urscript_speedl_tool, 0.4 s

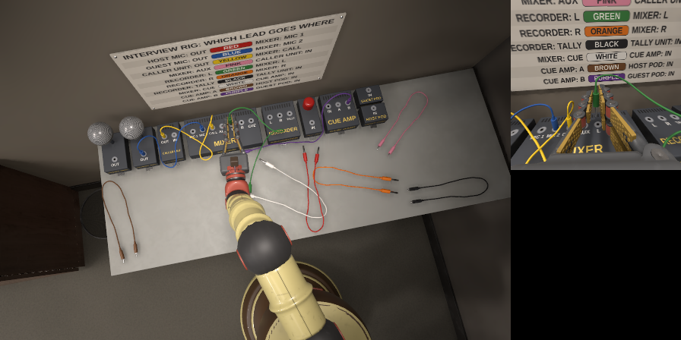R -92 1151 410, -11 7 99, 99 0 11, 12. Base. Camera 1294, -1 98 21, 100 1 0

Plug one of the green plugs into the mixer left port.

speedl(in_tool([-0.060, -0.002, 0.033, 0.02, 0.00, -0.01]), a=5)
rq_move(255)
set_base([0.000, 0.000, 0.000])
